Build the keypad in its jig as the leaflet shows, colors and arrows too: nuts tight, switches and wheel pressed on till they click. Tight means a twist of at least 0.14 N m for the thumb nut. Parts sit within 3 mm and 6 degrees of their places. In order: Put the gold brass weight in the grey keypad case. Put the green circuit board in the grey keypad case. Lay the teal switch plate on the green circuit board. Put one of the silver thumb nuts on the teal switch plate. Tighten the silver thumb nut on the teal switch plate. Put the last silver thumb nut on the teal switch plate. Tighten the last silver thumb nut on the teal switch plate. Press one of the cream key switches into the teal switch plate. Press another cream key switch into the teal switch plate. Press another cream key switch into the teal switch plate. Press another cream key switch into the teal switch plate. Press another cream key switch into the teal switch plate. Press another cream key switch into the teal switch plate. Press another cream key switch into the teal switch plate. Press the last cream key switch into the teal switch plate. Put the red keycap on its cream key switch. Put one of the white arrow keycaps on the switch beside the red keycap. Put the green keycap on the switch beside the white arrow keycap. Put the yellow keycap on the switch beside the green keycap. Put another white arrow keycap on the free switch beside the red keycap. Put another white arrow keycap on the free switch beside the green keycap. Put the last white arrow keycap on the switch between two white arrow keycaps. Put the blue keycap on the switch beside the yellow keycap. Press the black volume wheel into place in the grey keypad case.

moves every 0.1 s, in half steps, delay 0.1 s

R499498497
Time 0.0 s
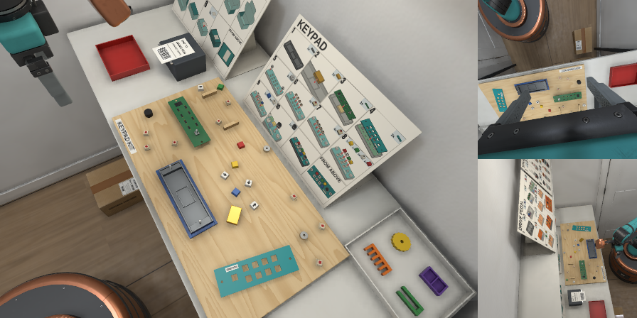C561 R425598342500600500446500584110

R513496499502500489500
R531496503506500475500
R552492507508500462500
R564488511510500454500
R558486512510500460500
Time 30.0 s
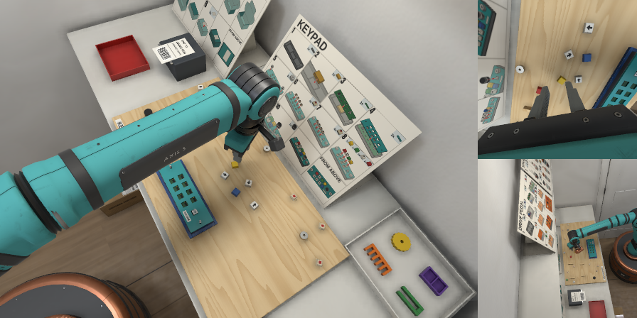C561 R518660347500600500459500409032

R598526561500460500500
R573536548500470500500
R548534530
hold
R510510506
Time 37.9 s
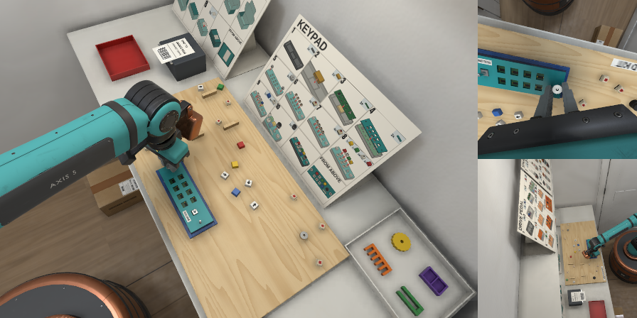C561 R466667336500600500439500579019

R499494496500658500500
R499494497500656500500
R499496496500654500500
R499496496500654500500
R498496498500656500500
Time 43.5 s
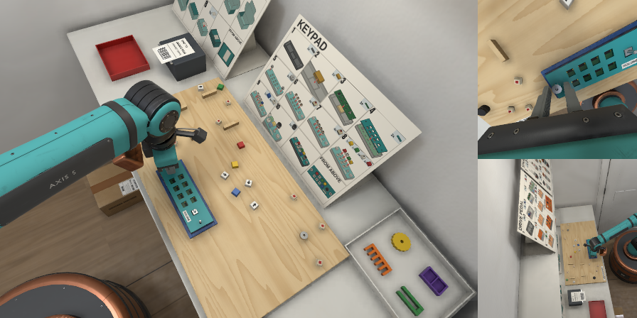C561 R466667336500600500527500404026

hold
hold
hold
R501498498500508500500
R501498496500546500500
R501498496500592500500
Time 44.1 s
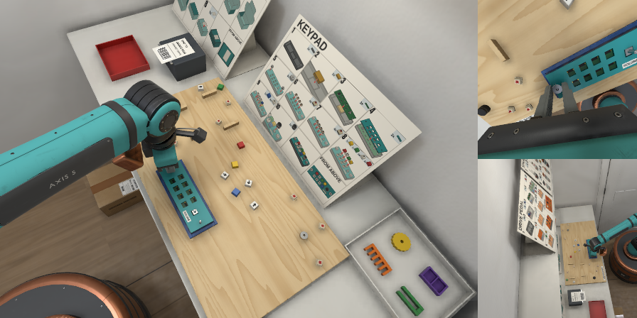C561 R466667336500600500525500403019

R500498498500628500500
R500498498500646500500
R500498498500654500500
R501498498502656499500
R501498497502656499500
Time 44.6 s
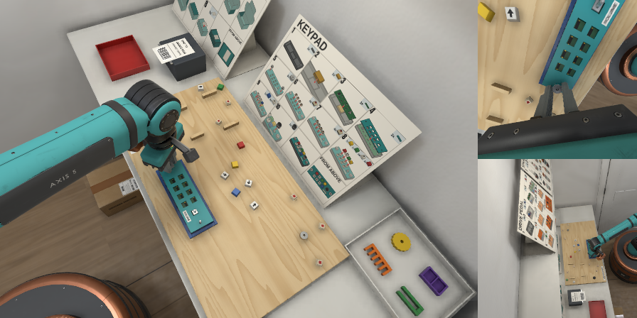C561 R466667336500600500436500423019

R502498499502656499500
R501498498500658500500
R501498498500658500500
R501498498500658500500
R500498496502656498500
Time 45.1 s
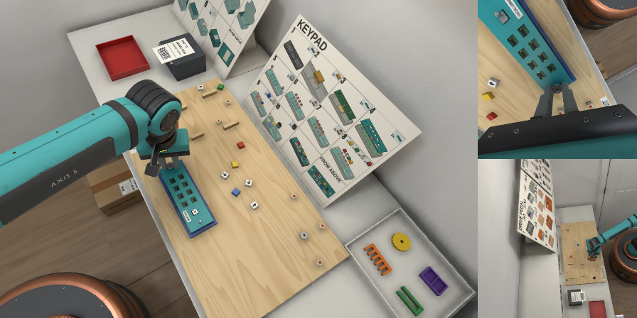C561 R466667336499600500400499506019

R501498496502656498500
R501498497502656499500
R501498497500658500500
R500498497500658500500
R501498498500658500500
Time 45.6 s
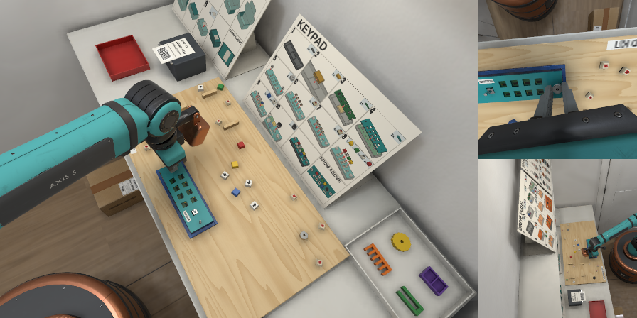C561 R466667336500600500455500589019

R501498498500656500500
R502498498500656500500
R502498498500656500500
R501498498500658500500
R501498497500658500500
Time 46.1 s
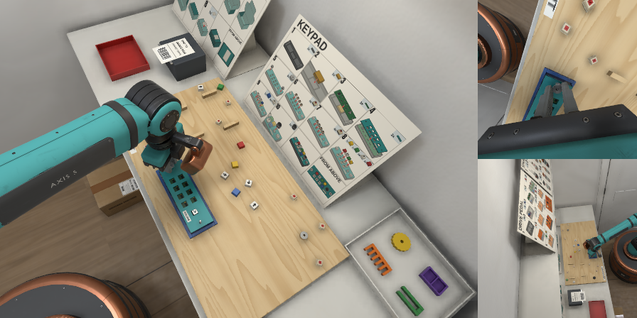C561 R466667336500600500563500578019

R500498497500658500500
R500498497500656500500
R499498497500656500500
R501498498500648500500
R500498498500610500500
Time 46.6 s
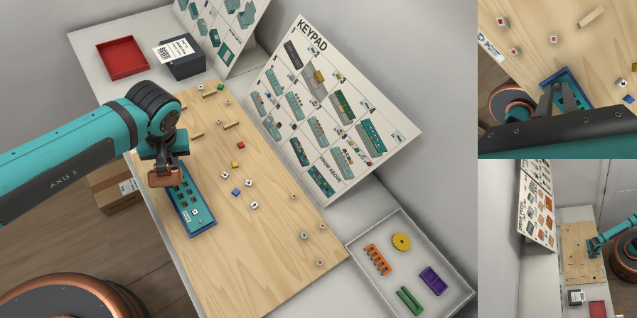C561 R466667336500600500599500486019

R500498498500566500500
hold
hold
R501498497
hold
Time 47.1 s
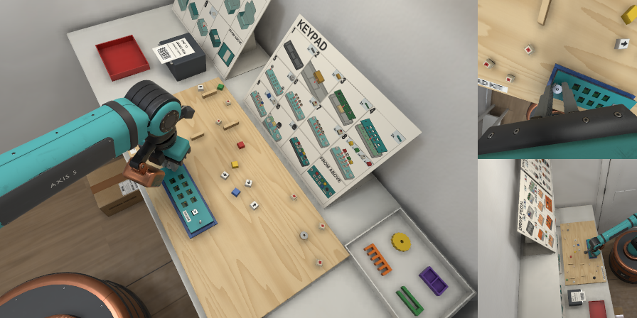C561 R466667336500600500591500458019

R501498497500500500514
R501498497500500500507
hold
hold
R499496498500492500500
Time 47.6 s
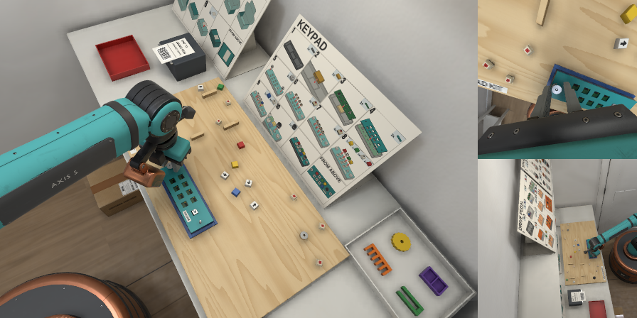C561 R466667336500600500591500458026

R497496499500454500500
R497498499500408500500
R497498499500372500500
R500498498500354500500
R500498498500346500500
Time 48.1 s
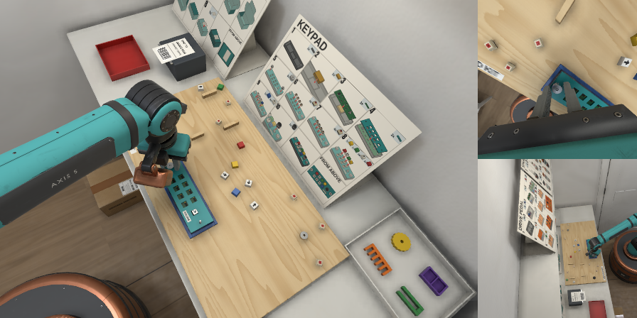C561 R466667336500600500600500503026

R500498500500344498500
R500498500501344498500
R498498499501344498500
R500498497500344500500
R499498496500342500500
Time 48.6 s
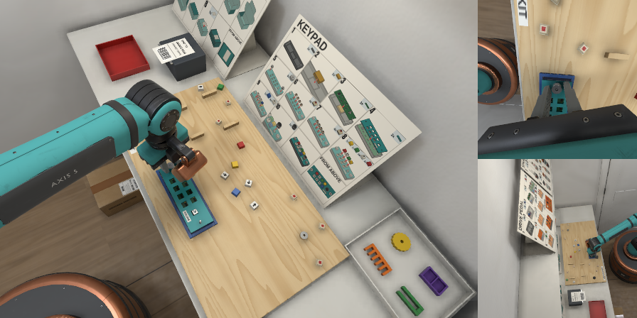C561 R466667336500600500549500587026

R500498496500342500500
R499496496500342500500
R500496498500344500500
R500496498500344500500
R501496498500344500500
